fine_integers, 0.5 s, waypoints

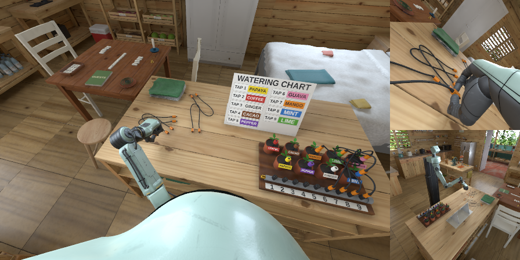R 530 343 884, 19 -17 -97, 98 -5 21, 1, tips 22 42 128, 25 69 130, 8 54 76, -14 52 67. Base. Camera 102 18 1575, 59 15 -79, 25 -97 0
52951,34266,88433,21066,19665,383,67,2242,4163,12804,2511,6861,13024,790,5419,7553,-1355,5151,6748,0,0,0

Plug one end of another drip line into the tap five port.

52512,28306,92509,22602,18222,3988,0,2535,6292,11666,2850,4899,11770,787,5420,7543,-1352,5134,6782,-2,0,-2
